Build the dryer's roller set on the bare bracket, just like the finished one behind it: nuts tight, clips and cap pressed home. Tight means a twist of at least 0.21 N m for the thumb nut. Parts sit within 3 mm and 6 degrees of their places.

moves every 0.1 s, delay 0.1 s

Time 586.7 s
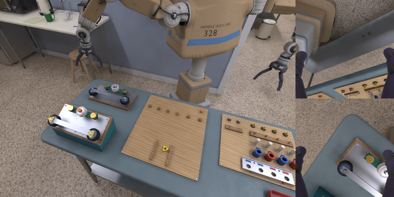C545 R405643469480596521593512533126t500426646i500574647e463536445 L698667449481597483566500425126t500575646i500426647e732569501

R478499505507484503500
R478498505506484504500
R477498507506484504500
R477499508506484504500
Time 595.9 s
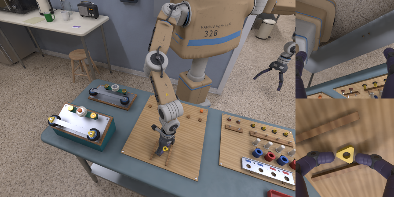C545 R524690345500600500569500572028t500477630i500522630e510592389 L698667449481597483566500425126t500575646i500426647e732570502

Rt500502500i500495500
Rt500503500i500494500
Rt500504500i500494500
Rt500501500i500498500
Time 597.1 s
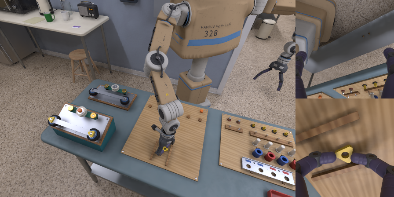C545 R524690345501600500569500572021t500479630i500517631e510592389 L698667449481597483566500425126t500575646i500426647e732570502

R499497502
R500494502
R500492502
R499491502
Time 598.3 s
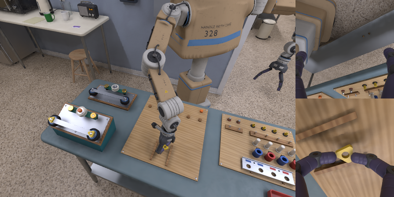C545 R523684346500600500569500572021t500479630i500517631e505589390 L698667449481597483566500425126t500575646i500426647e732570502

R492488511
R489486515500501500500
R487485518500503500500
R484485523501507500500
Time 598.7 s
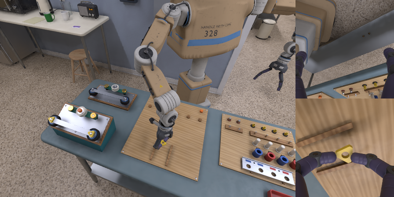C545 R520680350500600499570501572021t500479630i500517631e495586393 L698667449481597483566500425126t500575646i500426647e732570503

R482485525501512500500
R479485528501514500500
R478487529500515499500
R479488528500515499500
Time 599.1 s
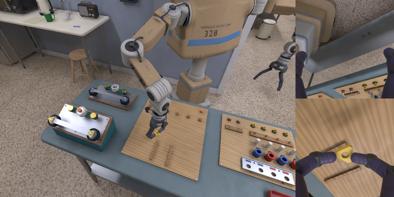C545 R510673363500600499583501555021t500479630i500517631e481582402 L698667449481597483566500425126t500575646i500426647e732570502

R479489527501515500500
R479490528501515500500
R480491529501515499500
R479492529501514499500
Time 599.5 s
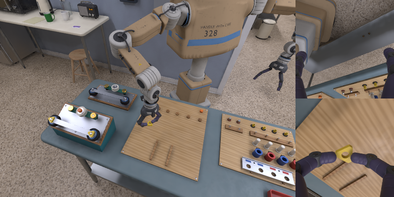C545 R502670374500600499593501537021t500479630i500517631e470577412 L698667449481597483566500425126t500575646i500426647e732570502

R478493529501514500500
R478495529500515500500
R478497530500515500500
R479498529501515500500
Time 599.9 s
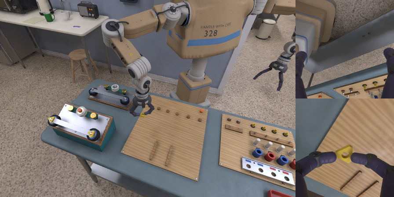C545 R492667388500600499599501513021t500479630i500517631e463570423 L698667449481597483566500425126t500575646i500426647e732570502

R480498529501515499500
R479498529500514499500e490485526
R478499530500515500500
R478499530500515500500
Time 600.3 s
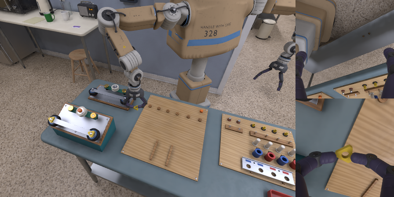C545 R483667400500600500599500490021t500479630i500517631e459562434 L698667449481597483566500425126t500575646i500426647e732571503

R478498531500515500500
R479498530500515500500
R479499529500513500500e497487523
R481500526500508500500
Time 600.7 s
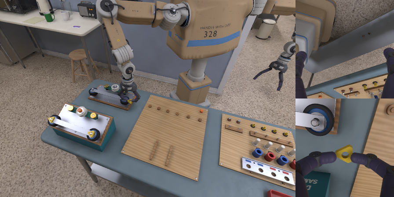C545 R474667412499600500595501470021t500479630i500517631e457555445 L698667449481597483566500425126t500575646i500426647e732570502

R485502521500504499500
R488504517
R490504513
R492503511
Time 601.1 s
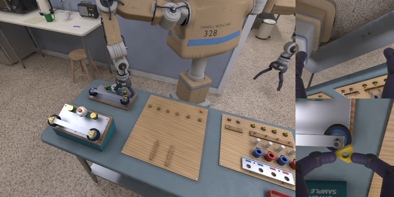C545 R468669420500600500593500465021t500479630i500517631e457553449 L698667449481597483566500425126t500575646i500426647e732570502

R495502508
R497501504
hold
hold
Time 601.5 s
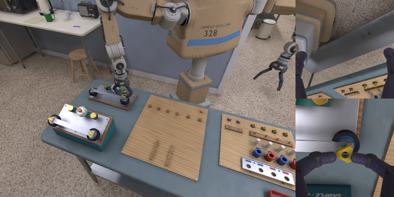C545 R466670423500600500594500465021t500479630i500517631e457552450 L698667449481597483566500425126t500575646i500426647e732570502

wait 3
R501498501
hold
hold
R500499501
hold
hold
R500501501
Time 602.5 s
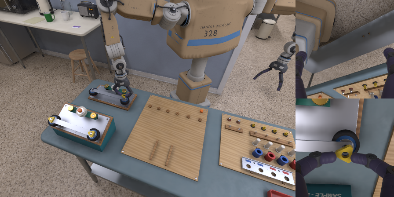C545 R466670422500600500594500465021t500479630i500517631e457552450 L698667449481597483566500425126t500575646i500426647e732570502

R500503501
R500503501
R500502501
R500502501
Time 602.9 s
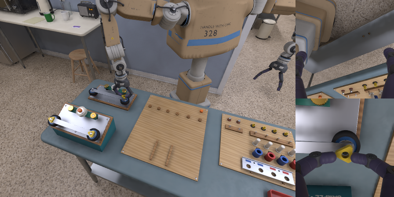C545 R466672422500600500594500465021t500479630i500517631e457553449 L698667449481597483566500425126t500575646i500426647e732570502

R501502501
R501502501
R500502501
R500502501
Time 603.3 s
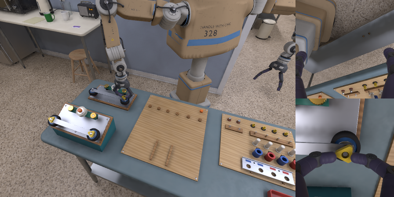C545 R466673422500600500594500465021t500479630i500517631e457554448 L698667449481597483566500425126t500575646i500426647e732570502

R500502501
R500501501
R500500501
R500500501
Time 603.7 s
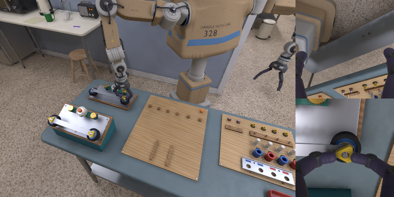C545 R466674422500600500594500465021t500479630i500517631e457555447 L698667449481597483566500425126t500575646i500426647e732570502

R500500501
R500500501
R500500502
R500501502
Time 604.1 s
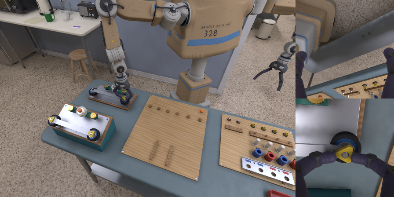C545 R466675422500600500594500465021t500479630i500517631e457555447 L698667449481597483566500425126t500575646i500426647e732570502

R500502502
R500499501t500504499
hold
hold
hold
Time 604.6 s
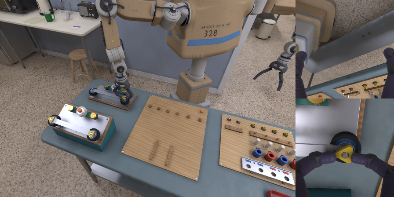C545 R466675422500600500594500465021t500479630i500517631e457555447 L698667449481597483566500425126t500575646i500426647e732570502

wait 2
R500499502t500503499
Rt500501500i500497499
Rt500499500i500501500
Rt500497500i500503500
R500497502t500495500i500505500
R499495501i500508500
R500492500i500506500
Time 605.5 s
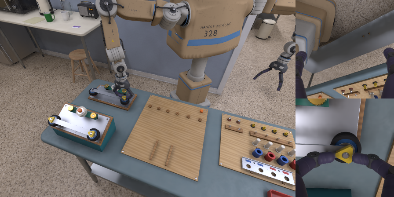C545 R466673423500600500594500465031t500475630i500522631e457554447 L698667449481597483566500425126t500575646i500426647e732570502

R501490500
R500489501
R500490501
R500493501
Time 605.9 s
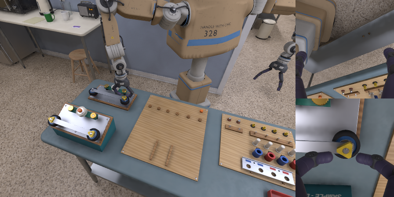C545 R466669422500600500594500465034t500474630i500525631e457552450 L698667449481597483566500425126t500575646i500426647e732570502

hold
hold
hold
R504498500
R508498499
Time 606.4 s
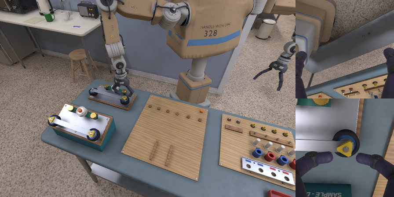C545 R466669423500600500594500465034t500474630i500525631e457552450 L698667449481597483566500425126t500575646i500426647e732570502

R512497498
R516496497
R521495497
R526496496
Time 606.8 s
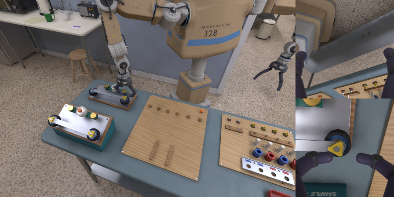C545 R474668421500600500594500465034t500474630i500525631e457552448 L698667449481597483566500425126t500575646i500426647e732570502

R531497494500502500500
R535498493500503501500
R537499492500504500500
R538500491500504500500
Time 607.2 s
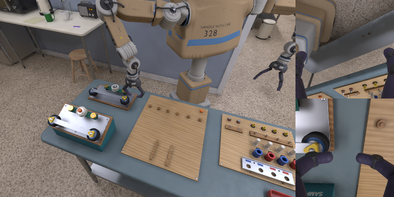C545 R487667418500600500592500462034t500474630i500525631e458558439 L698667449481597483566500425126t500575646i500426647e732570502

R539501491500505500500
R540501491500505500500
R541500492500505500500
R540500492500504500500
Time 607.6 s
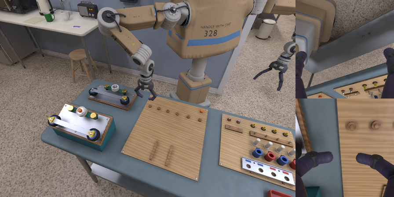C545 R504668413500600500589500455034t500474630i500525631e462570425 L698667449481597483566500425126t500575646i500426647e732570502

R542501494500504500500
R542501496500505500500e533528458
R541501498500505500500
R540501500500505500500e543516461
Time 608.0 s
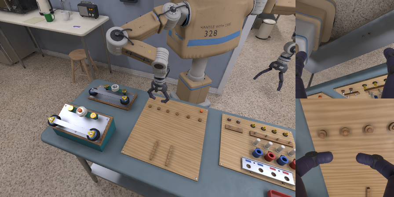C545 R522669410500600500586500449034t500474630i500525631e475582407 L698667449481597483566500425126t500575646i500426647e732571502

R541502502500505500500e548509461
R540503501500505500500e551504465
R541504501500505500500e553501470
R541505501500505500500e554498475
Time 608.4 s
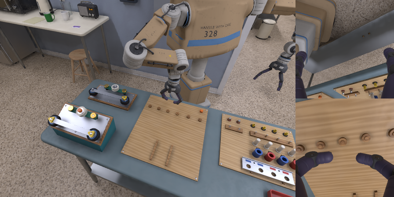C545 R543671410500600500582500442034t500474630i500525631e497585391 L698667449481597483566500425126t500575646i500426647e732570502

R541506502500505500500e554496480
R542506502500504500500e554494485
R542506501500504499500e553492489
R539507501500505499500
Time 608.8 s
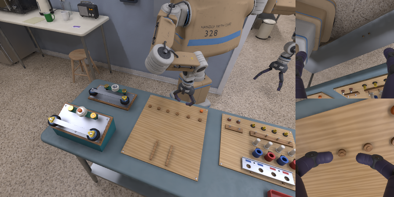C545 R562674410499600500577501437034t500474630i500525631e522582384 L698667449481597483566500425126t500575646i500426647e732570502

R537507500500505499500e539503500
R535507499500504499500
R530509499500503499500
R524509499500503499500
